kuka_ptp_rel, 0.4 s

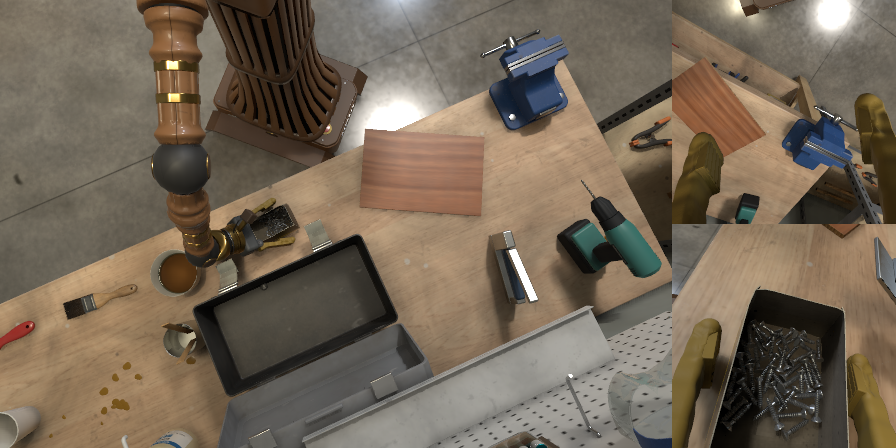R joints 66 66 14 62 60 -71 14, 280 -535 21, 55 60 -58, 74 -67 0, 90. L joints 147 -8 41 88 -18 -62 48, 431 -24 422, 0 0 -100, 0 100 0, 100. Torso joints 607. Camera 460 -612 1208, -4 10 -99, 93 36 0

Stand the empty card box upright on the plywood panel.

R: PTP_REL {A1 2.67, A2 1.03, A3 -1.94, A4 1.29, A5 -1.43, A6 2.58, A7 -0.22}
R: GRIP(89.9)
